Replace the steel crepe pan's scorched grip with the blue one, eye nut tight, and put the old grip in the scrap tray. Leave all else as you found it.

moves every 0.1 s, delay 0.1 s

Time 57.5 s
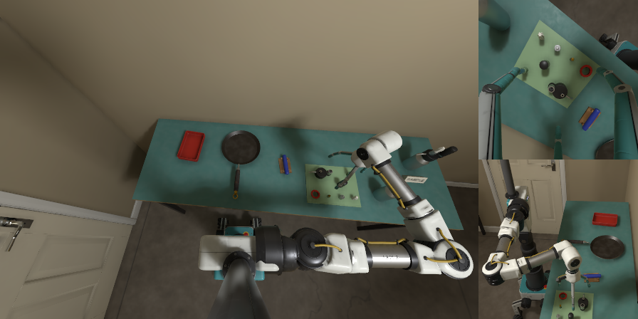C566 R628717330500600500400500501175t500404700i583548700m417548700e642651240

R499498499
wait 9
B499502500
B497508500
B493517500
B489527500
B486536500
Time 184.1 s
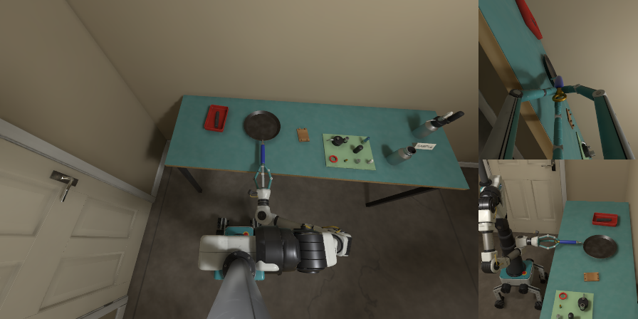C566 R532751352504500600580440497011t500490698i512507699m490505699e609727249

R499498499500500499500t501511497i482491493m517493494
R499498499500500498500t500504499i493496498m507497498
R499498499500500494500t500499500i501500500m499500500
R499498499500500488500i501501500m499501500
R499498499499500468500t500499499i502501500m499502500
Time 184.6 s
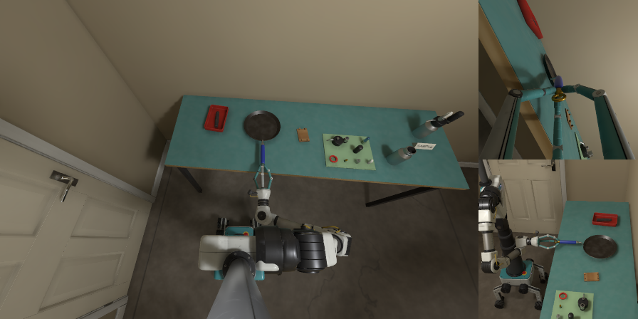C566 R532751352504500600578437497014t500488699i513507699m488505699e609727249

R499499499498500448500t500499500i502502500m499502500e504496506
R499499499497500433500t500497499i503502500m498502499
R499499499497500428500i501501500m499502499
R499499499497500426500e504496507
R499499499498500426500t500498501m499501501
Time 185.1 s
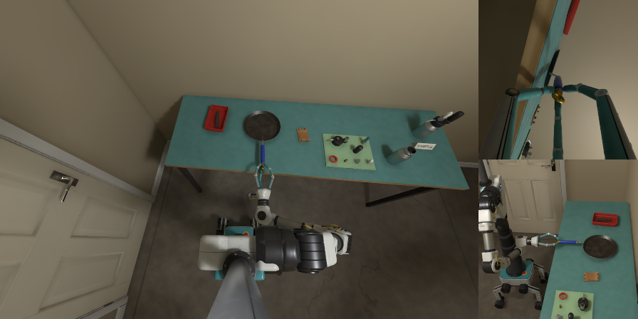C566 R532751352504500600507400500021t500484698i516509699m485508699e610727251

R499499499498500426500t500498501i501500500m499501501
R499500499497500426500t500498501e504496508
R499499499497500426500m499501500
R499499500497500425500
R499499500498500425500e503495508
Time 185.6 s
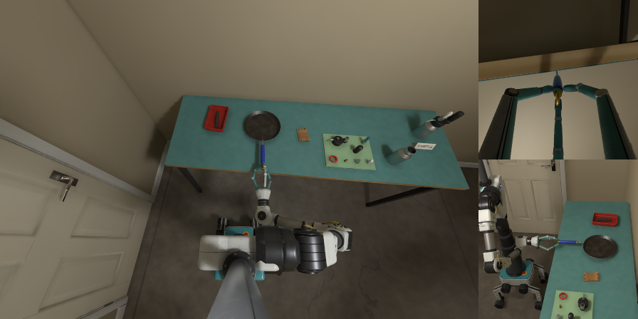C566 R532751352503500600414448503024t500482699i516509699m484509699e611725254

R499499499498500426500
R499499499498500426500e503495510
R499499499497501426500
R499498499498501426500
R499499499498500426500e503496509
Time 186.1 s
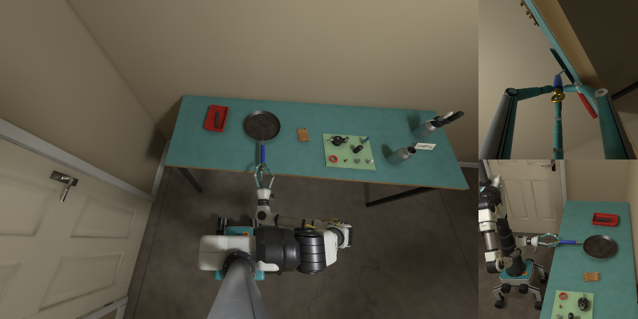C566 R532751353504500600415553503025t500482699i516509699m483510699e611724258

R499499499498500426500
R499499500497500425500
R499498499497501425500e502495509
R499498499497500426500
R499499499498500426500
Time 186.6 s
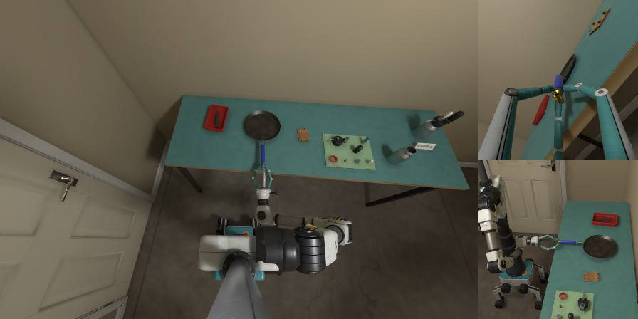C566 R532751353504500600510600500025t500482699i516509699m483510699e612723261

R499499499498500426500e503495510
R499499499498500426500
R498498499497500426500
R499499499497500426500e502494510
R499499499497500429500
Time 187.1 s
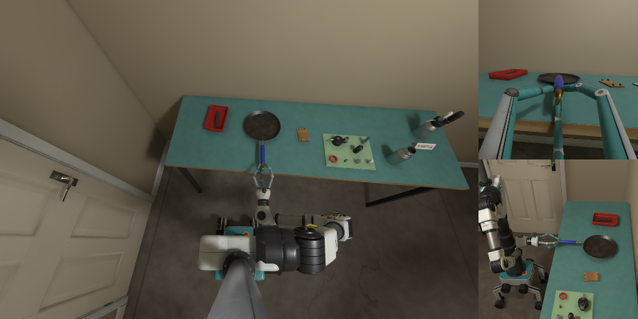C566 R532751352504500600588547497025t500482699i516509699m483510699e612722265

R499499499498500450500
R499499499499500474500
R499499499500500492500
R499499499
hold
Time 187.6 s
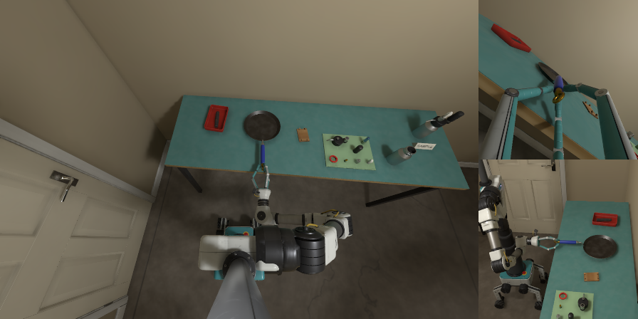C566 R532751352504500600598483496025t500482699i516509699m483510699e612721268

Rt500502500i498499500m502499500
Rt500504500i496498500m504497500
R499499499500500501500
R499499499500500502500t500504500i496498500m504498500
R499499499500500504500t500504500i496498500m504498500
R499499499501500509500i500501500m501500500
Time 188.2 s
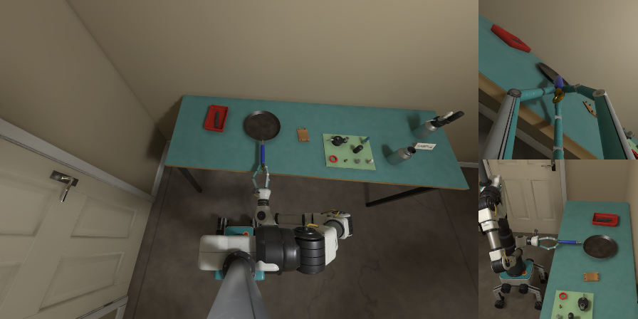C566 R532751352504500600599484496016t500487699i513507700m487507700e612721268

R500499499501500518500t500501500i496498499m504498499
R500499499502500537500t500507497i488493495m512493495
R500498499502500555500t500513495i481488492m519488492e502500494
R499499499503500568500t500516494i479489491m520487491
R498498499503500572500m518488491
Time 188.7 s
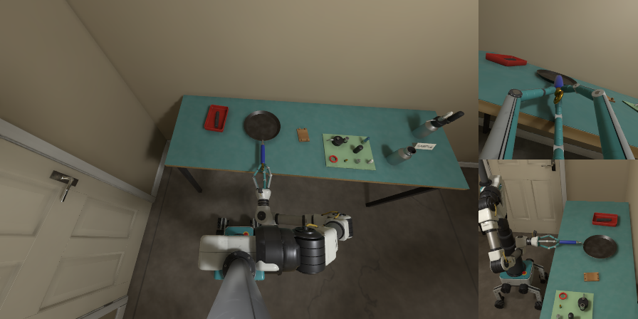C566 R533751352504500600595531496012t500488699i512505699m490507699e612721266

R499498499503500574500e501502490
R499499498503500574500i478490491
R499499499503500574500m517488492
R499499499503500574500e501501491
R499499499503500574500
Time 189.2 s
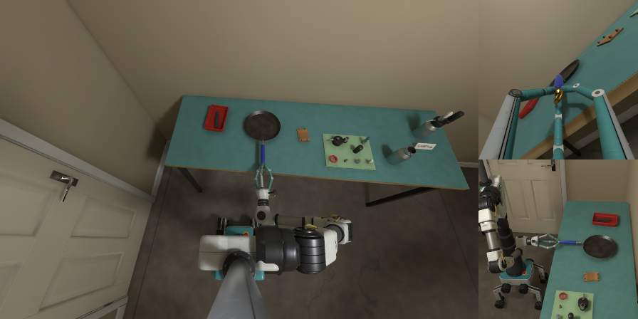C566 R532751352504500600516599500011t500488699i512506699m490506699e612723262

R499499499502499573500
R499500498502499567500e502500492
R499500498502500560500
R499500499502500550500
R499500499501500542500
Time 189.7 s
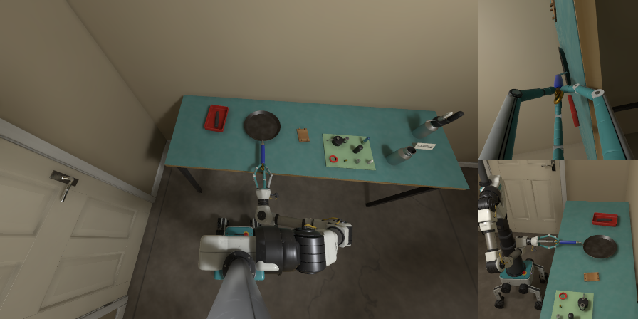C566 R532751353504500600431572503011t500488699i512506699m490506699e611724259

R499499499501500537500
R499500498501500535500e502499497
R499500499501500535500
R499499499502500535500
R500499499502500535500
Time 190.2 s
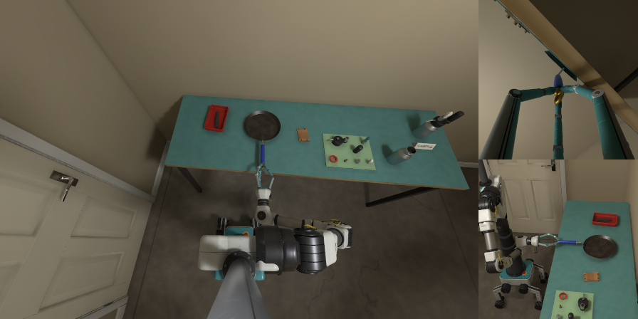C566 R532751353504500600401517504011t500488699i512506699m490506699e611725257

R499499499501500535500
R499500499501500535500
R499500499501500535500e502498498
R499500499502500535500
R499499499501500533500i477491490m516487492
